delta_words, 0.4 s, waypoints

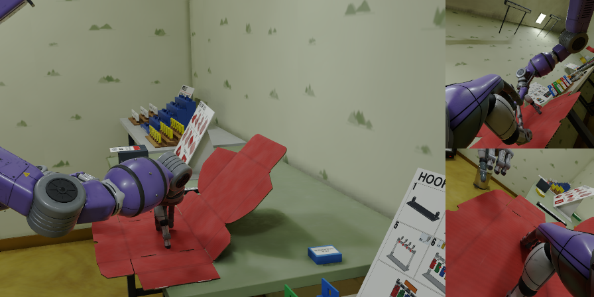R -162 490 1260, 1 100 3, -25 -3 97, 96, tips 15 -11 122, 21 106 124, 4 106 126, -13 107 122. L -368 434 1343, 65 62 -44, -52 79 32, 46, tips 15 -16 124, 21 -78 125, 4 -77 125, -13 -78 122. Base. Camera 1305, -1 21 98, 100 3 0

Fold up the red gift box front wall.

R left 1 down 12 near 1 tipnear 2t500504501i500500500m497503501r500500500 L right 3 down 51 near 45 tipaway 1 tipright 1t500500500i500500500m500500500r500500500 B500500500
